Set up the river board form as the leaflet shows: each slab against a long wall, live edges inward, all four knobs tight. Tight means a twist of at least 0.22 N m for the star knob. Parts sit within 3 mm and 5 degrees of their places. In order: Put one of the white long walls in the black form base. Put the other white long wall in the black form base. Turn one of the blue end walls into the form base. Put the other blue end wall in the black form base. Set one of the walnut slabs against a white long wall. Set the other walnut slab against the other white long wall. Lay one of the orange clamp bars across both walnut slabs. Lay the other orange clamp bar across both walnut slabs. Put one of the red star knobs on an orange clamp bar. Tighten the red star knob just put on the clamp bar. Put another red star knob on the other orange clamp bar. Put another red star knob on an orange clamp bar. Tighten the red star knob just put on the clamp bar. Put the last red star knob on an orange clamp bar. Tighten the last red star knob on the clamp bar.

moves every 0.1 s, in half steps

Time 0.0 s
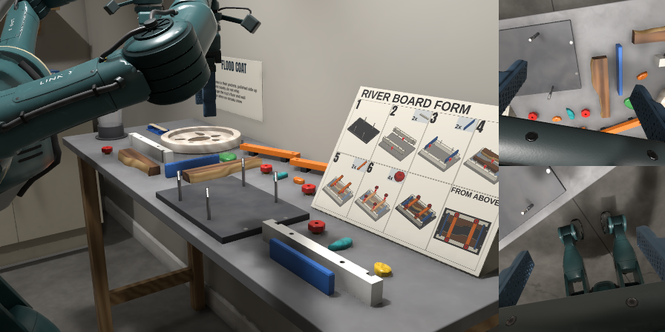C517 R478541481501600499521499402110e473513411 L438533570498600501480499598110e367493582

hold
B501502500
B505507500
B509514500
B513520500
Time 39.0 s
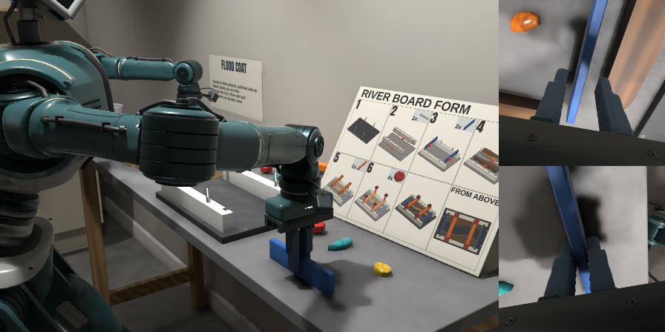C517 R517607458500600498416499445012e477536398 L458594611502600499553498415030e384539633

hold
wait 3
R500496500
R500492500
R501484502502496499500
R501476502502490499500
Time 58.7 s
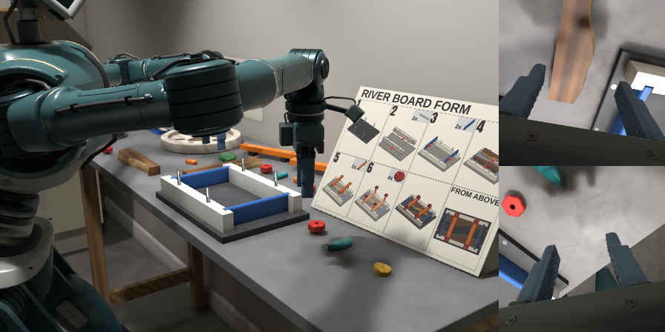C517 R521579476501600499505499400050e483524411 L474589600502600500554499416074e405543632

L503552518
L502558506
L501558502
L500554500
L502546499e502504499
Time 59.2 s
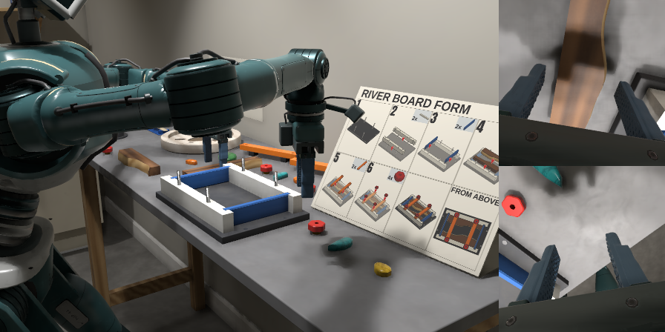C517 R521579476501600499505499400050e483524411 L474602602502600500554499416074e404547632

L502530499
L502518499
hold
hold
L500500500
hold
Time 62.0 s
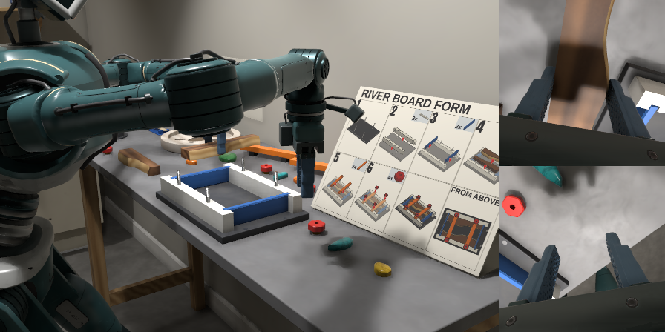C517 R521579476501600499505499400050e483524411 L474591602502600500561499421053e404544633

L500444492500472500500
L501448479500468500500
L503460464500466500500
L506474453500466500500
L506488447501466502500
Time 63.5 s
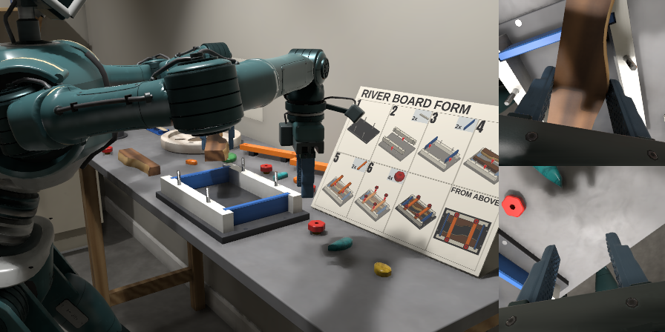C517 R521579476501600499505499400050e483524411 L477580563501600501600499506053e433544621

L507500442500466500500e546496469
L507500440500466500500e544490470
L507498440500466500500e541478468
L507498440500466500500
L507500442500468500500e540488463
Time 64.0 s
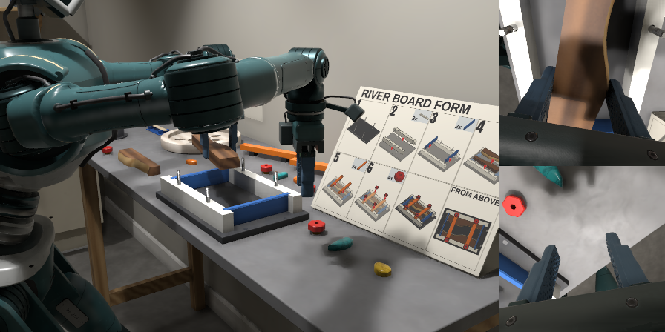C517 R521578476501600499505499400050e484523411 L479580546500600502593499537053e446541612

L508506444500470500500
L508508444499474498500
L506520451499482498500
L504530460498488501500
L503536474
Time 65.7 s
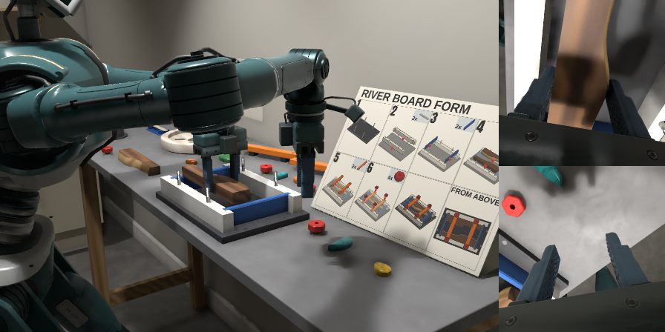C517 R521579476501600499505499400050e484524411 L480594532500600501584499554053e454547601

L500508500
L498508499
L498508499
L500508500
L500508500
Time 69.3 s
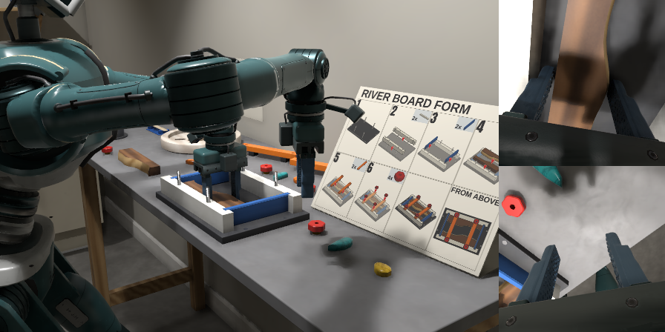C517 R521579476501600499505499400050e484524411 L480603532500600502584499554058e453552601

L501466498
L502462499500500500504
L500464500
L497472503500500500516
L493482504
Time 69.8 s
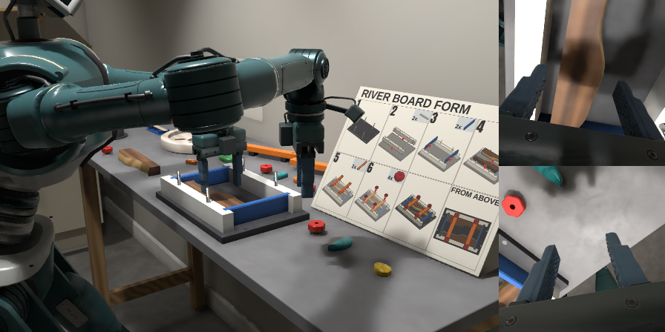C517 R521579476501600499505499400050e484524411 L480594532500600502584499554075e454548601

L489488505500500500523
L485492504
L480496503500500500523
L478500504
L480502503
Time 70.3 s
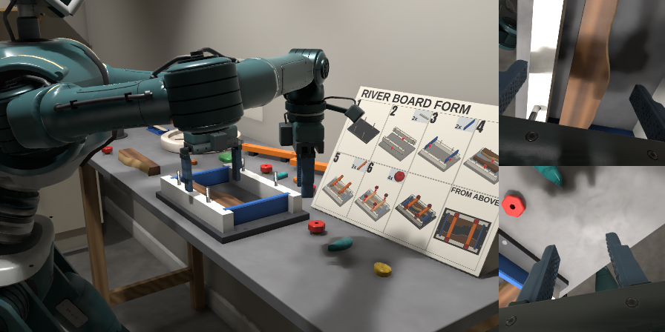C517 R521579476501600499505499400050e484524411 L475593534501600502584499554110e453548603

L482504503
L486506502
L492506500
L496506499
hold
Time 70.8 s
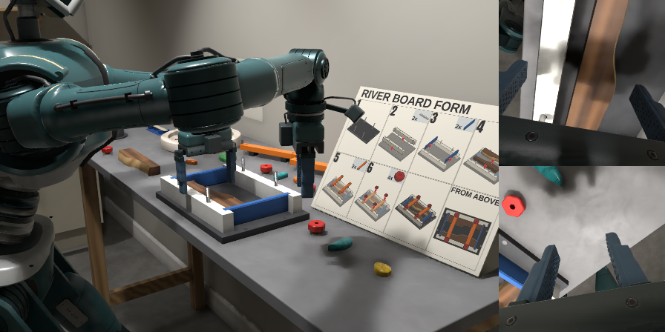C517 R521579476501600499505499400050e484524411 L472594534500600502584499554110e452549604

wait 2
L500502500
L501506502
L501510502
L501512502
L501512502
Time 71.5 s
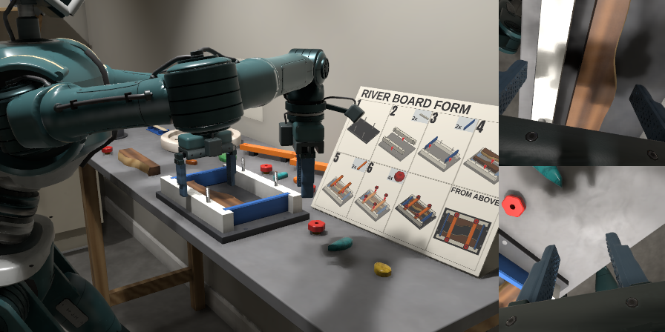C517 R521579476501600499505499400050e484524411 L472596534500600502584499554110e451550604

L500510500
L500510500
L500512500
L502512499
L502510499
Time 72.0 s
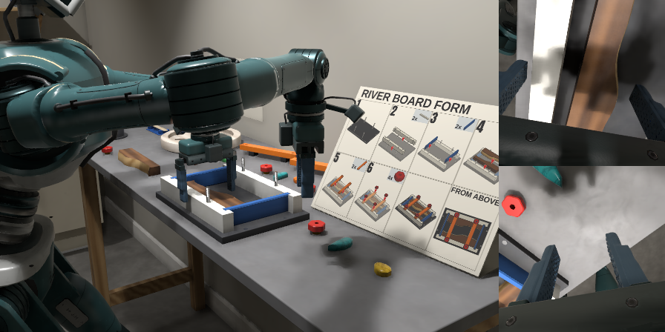C517 R521579476501600499505499400050e484524411 L472599534500600502584499554110e451551604

L500510500
L501510502
L501510502
L500510500
L500512500
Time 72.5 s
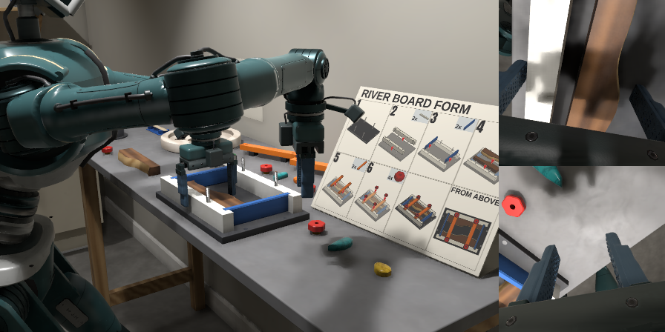C517 R521579476501600499505499400050e484524411 L472602534500600502584499554110e450553604

L500512500
L498508499
L495504495
L492502494
L493500496
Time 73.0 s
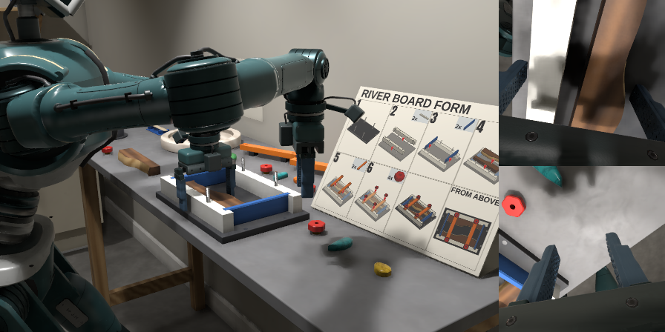C517 R521579476501600499505499400050e484524411 L471604534500600502584499554110e450554604

L493500496
L493500496
L493500496
L492500494
L492500494
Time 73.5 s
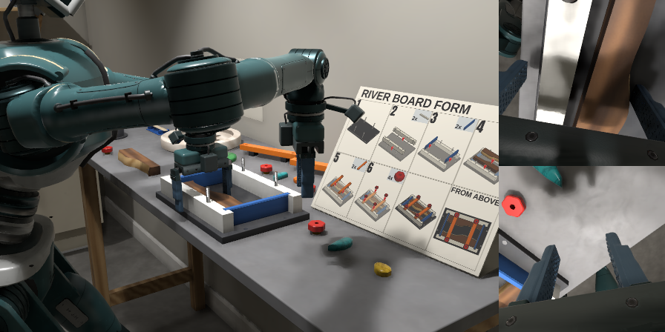C517 R521579476501600499505499400050e484524411 L470604533501600502584499554110e451554604

L495498495
L495498495
L495498495
L493500496
L493502496
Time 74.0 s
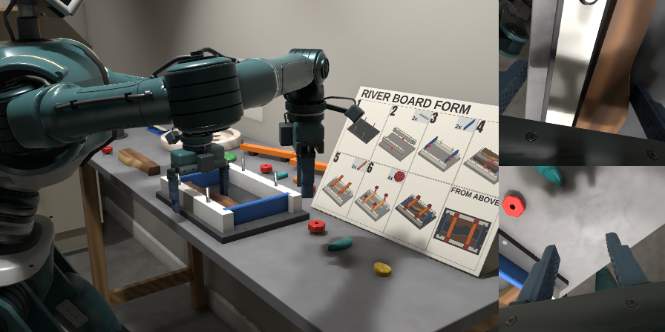C517 R521579476501600499505499400050e484524411 L468604531501600502584499554110e451554603

L493502496
L491500496
L491500496
L493500496
L495500495
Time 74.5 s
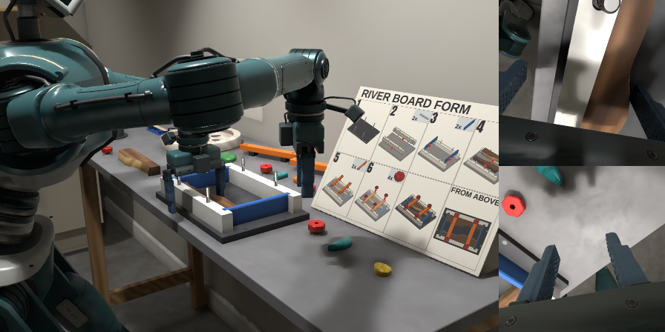C517 R521579476501600499505499400050e484524411 L466604530501600502584498554110e451555602

hold
hold
L500496500
L503490503
L505478503
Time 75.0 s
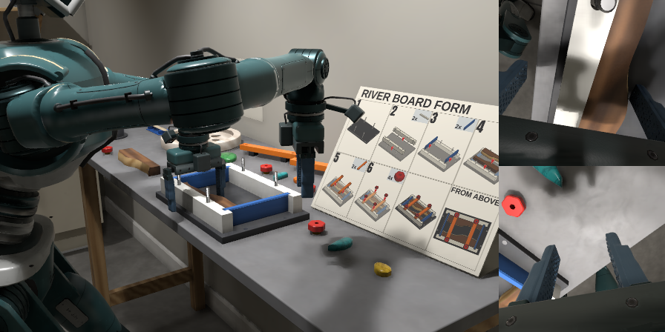C517 R521579476501600499505499400050e484524411 L466603530500600502584499554110e451554602

L504464501
L502450499e508466500
L499440502
L495434512
L488434526
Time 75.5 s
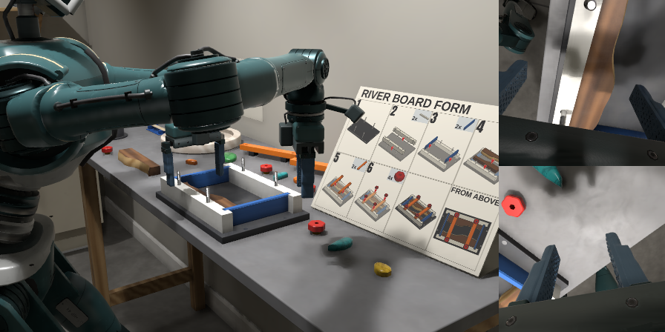C517 R521579476500600499505499400050e484523411 L466587532501600502584499554110e453546603

L477452547
L465474563
L457490573
L457498578501502502496
L457498580
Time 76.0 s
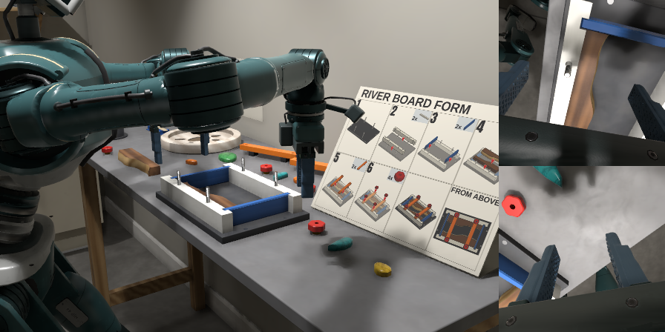C517 R521579476500600499505499400050e484523411 L456581551500600501585499553106e437543619

L459498579501500502494
L457500580
L457502580500502500496
L471500562501502502500
L487500528
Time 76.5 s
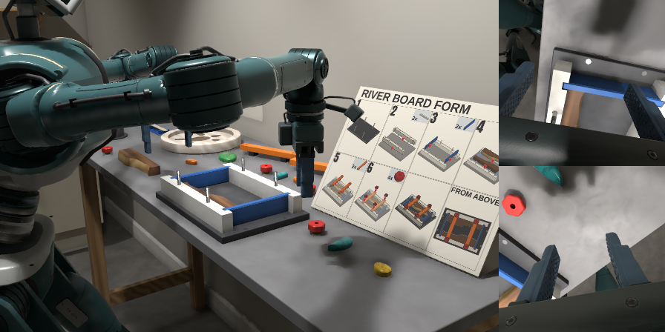C517 R521578476501600499505499400050e484523411 L446581570499600501585500553096e408540632

hold
hold
hold
hold
L502500499500500500460
L502500499500500500460
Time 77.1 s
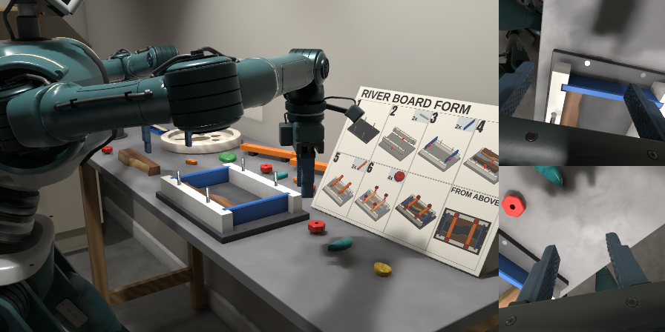C517 R521579476501600499505499400050e484523411 L446581570499600501585500553092e408540632

L500500500500500500460
L500500500500500500460
L500500500500500500460
L500500500500500500460
L500500500500500500460
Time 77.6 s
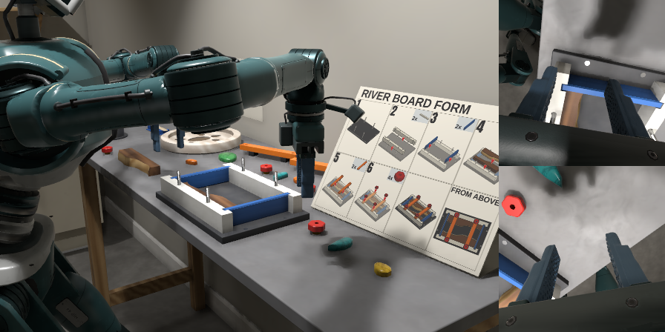C517 R521579476501600499505499400050e484523411 L446581570499600501585500553047e408540632

L500500500500500500460
L500500500500500500460
L500500500500500500466
hold
hold
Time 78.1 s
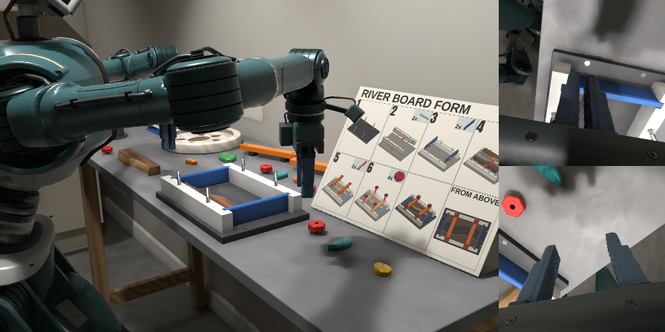C517 R521579476501600499505499400050e484523411 L446581570499600501585500553002e408540632

hold
hold
hold
hold
L501500510500500500514
L501500520499500498525
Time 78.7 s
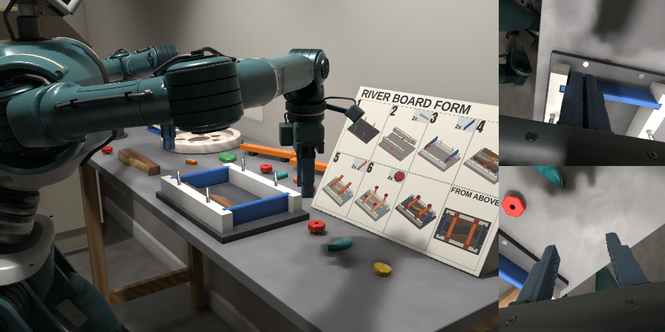C517 R521579476500600499505499400050e484523411 L446581572499600501585500553006e407540632

L503500536
L504502553502500499527
L502502568
L496502578500500500522
L487502582
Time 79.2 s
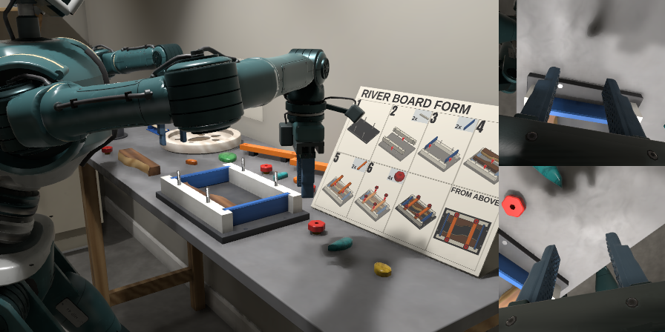C517 R521579476500600499505499400050e484523411 L446582589500600501585499553050e390537634

L477504583500502500517
L465504580
L456504576502500499514e407484479
L448504568
L442504563
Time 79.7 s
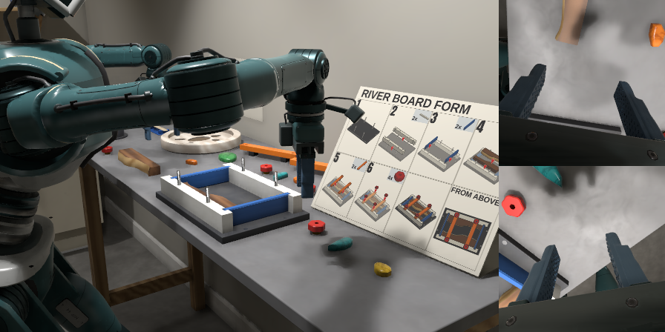C517 R521579476500600499505499400050e483524411 L436583608500600502585499552074e365532629

L440504562
L440506562
L440506564500502500500e433490458
L441504565
L441504565
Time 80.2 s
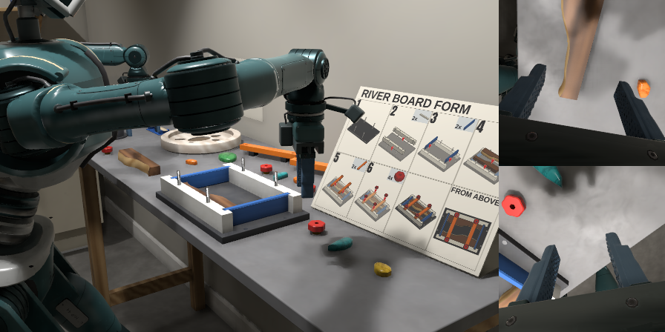C517 R521579476500600499505499400050e483524411 L418584627501600501586499551074e345528617

L440508564
L447528556
L457550542e479504483
L478566525
L494574508502500499500
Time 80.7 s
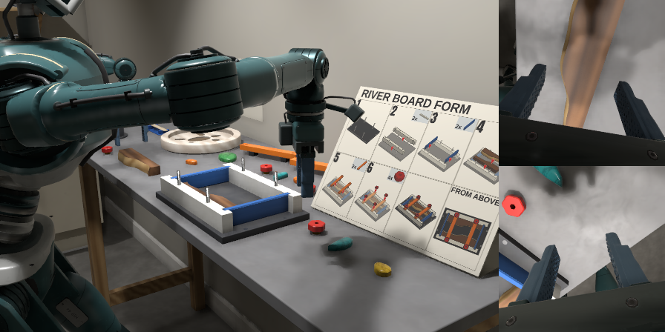C517 R521578476501600499505499400050e484523411 L407597639501600501586499551074e338527612

L501568502
L502556501
L502540499
L501526498
Le502508501
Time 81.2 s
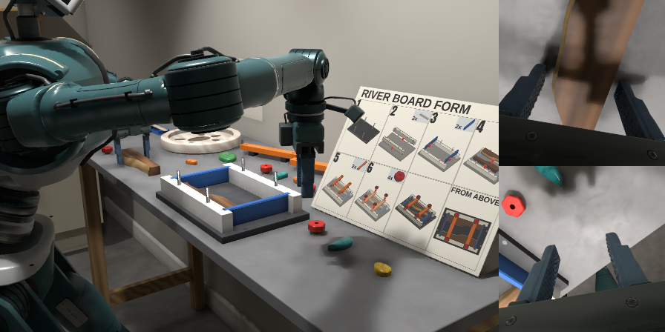C517 R521579476501600499505499400050e484523411 L408609639501600502586499551074e342527615

L500502500
hold
hold
L500500500500500500460
L500500500500500500460
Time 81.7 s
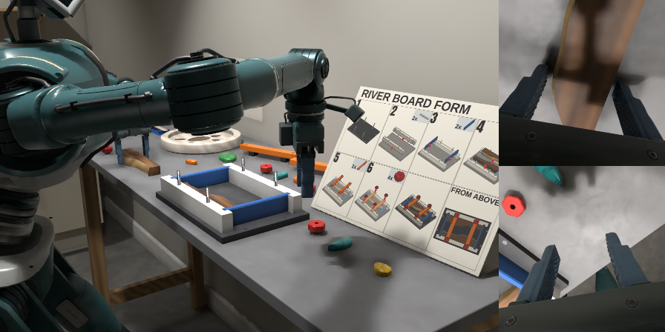C517 R521578476501600499505499400050e483524411 L408609639501600502586498551065e341528614

L500500500500500500460
L500500500500500500460
L500500500500500500460
L500500500500500500490
L500500500500500500490
L500500500500500500490
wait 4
L500492500
L499484498
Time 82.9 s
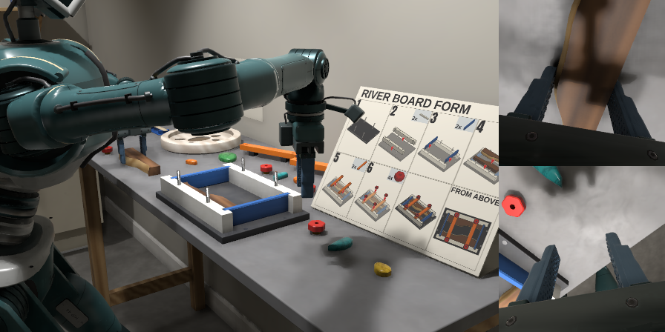C517 R521579476501600499505499400050e483524411 L408608639501600502586498551054e341528614

L499470498
L499456498
L503444495
L510436491500498500500e495500495
L526434481
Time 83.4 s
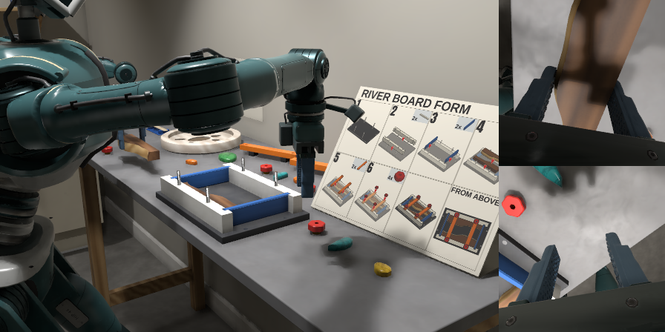C517 R521578476501600499505499400050e484523411 L408597638501600502586498551054e339527612

L544440470
L555458456
L565476449
L570488446498498501500
L570494446e564520545
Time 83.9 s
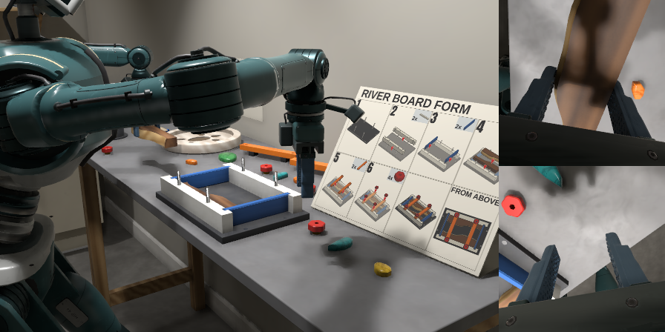C517 R521579476501600499505499400050e484523411 L424585626500600502585499553054e349528621

L570494444
L567492443
L567496441500500500500
L566496439
L562496436
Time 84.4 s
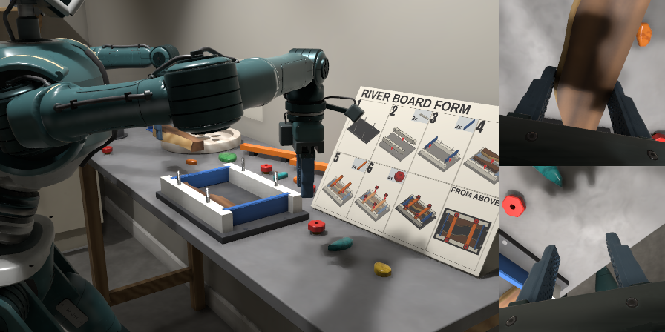C517 R521578476501600499505499400050e484523411 L441584611500600502585499553054e372534631

L557498435500498500500
L557498435
L557500433
L555500427
L554500423e603514489
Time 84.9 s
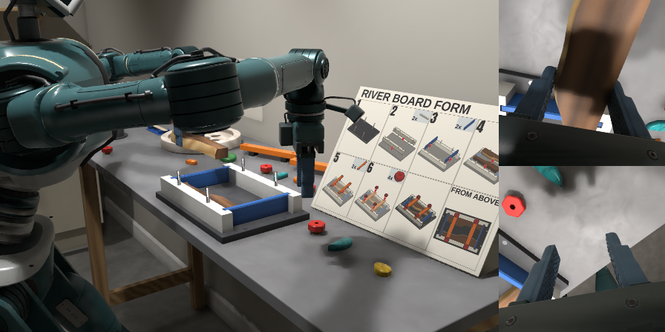C517 R521579476501600499505499400050e484523411 L458584591499600503584499554054e399540633

L554502423
L552504424499498498500
L550504424
L551500426
L551498426e586502456
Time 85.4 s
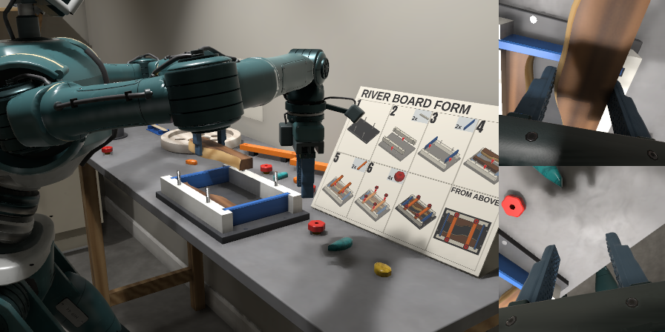C517 R521579476501600499505499400050e484523411 L471585572500600503584499555054e426544625

L549498429498500501500
L543506435
L535518445
L526530464
L514536482499498498500
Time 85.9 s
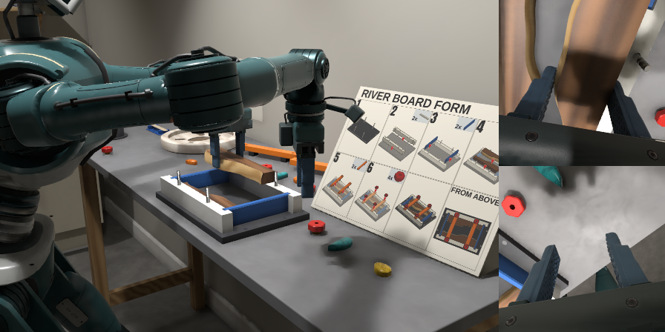C517 R521579476501600499505499400050e484523411 L483588554499600502584500555054e443546614

L504530493
L501518498
L500508500
L500502500
hold
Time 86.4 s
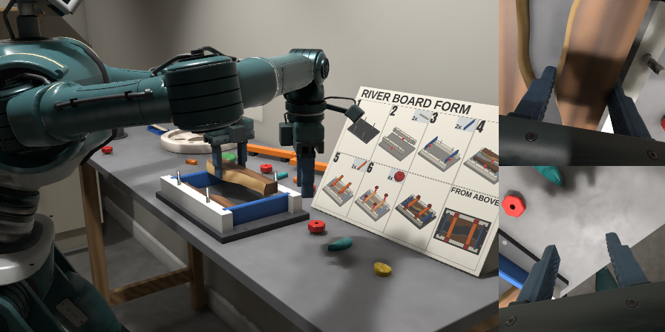C517 R521579476501600499505499400050e484523411 L484593553500600502583499555054e443549613

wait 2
L496500501
hold
L498504499
L498508499
L498510501
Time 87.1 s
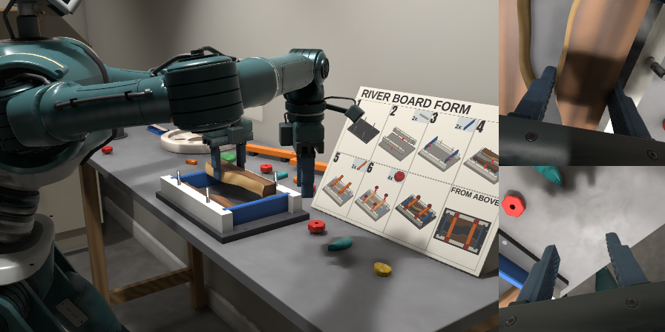C517 R521579476501600499505499400050e484523411 L483594553500600502583499555054e442549613

L498510501
L498510501
L500508500
L500508500
L500508500
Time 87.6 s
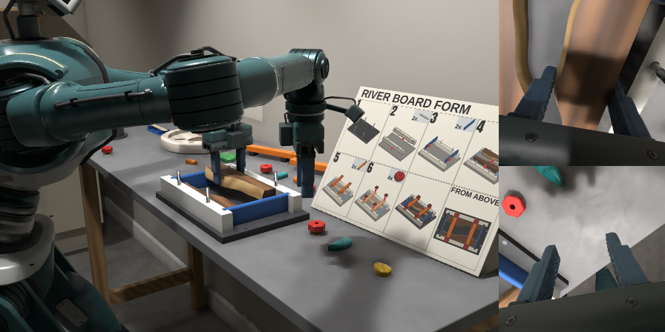C517 R521579476501600499505499400050e484523411 L483597553500600502583499555054e442550613

L500510500
L500510500
L500508500
L500508500
L500510500
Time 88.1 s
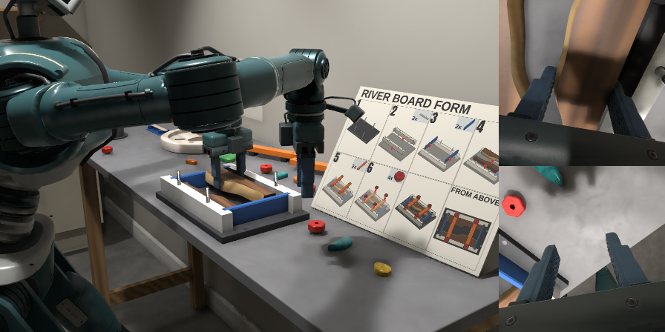C517 R521579476501600499505499400050e484523411 L483600553500600502583499555054e442552613

L500510500
L500508500
L500508500
L499508498
L499508498
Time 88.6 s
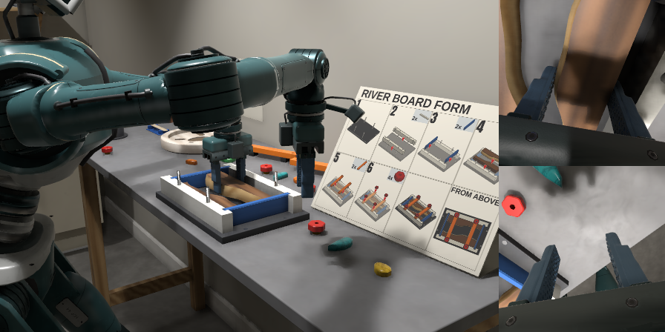C517 R521579476501600499505499400050e484523411 L483602553500600502583499555054e441553613

L500508500
L500508500
L500510500
L500510500
L500498500
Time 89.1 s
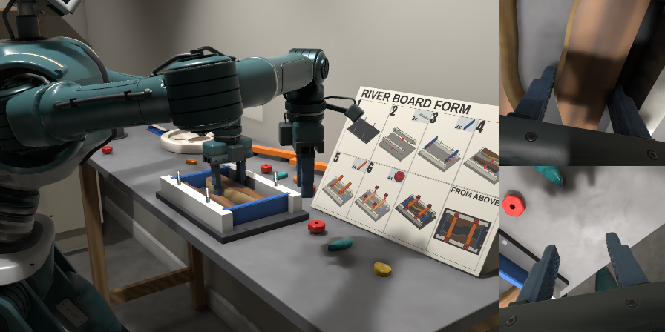C517 R521578476501600499505499400050e484523411 L483605553500600502583499556054e441554613

hold
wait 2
L500500500
hold
L500500500500500500514
L500500500500500500505
